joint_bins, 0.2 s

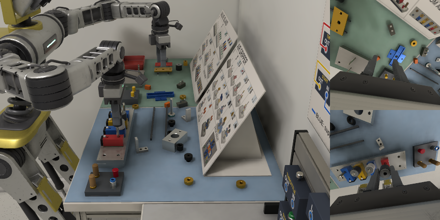R joints 101 46 -97 126 -83 86 76, 338 -144 122, 0 0 -100, 6 -100 0, 29. L joints 83 67 -77 103 -91 97 -122, 426 334 125, 0 0 -100, 37 -93 0, 43. Torso joints 405. Base. Camera 583 -1149 676, -9 88 -46, 100 8 -3

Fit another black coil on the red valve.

128 128 128 128 128 128 128 38 132 136 124 96 126 126 97 100 128 128 128 128
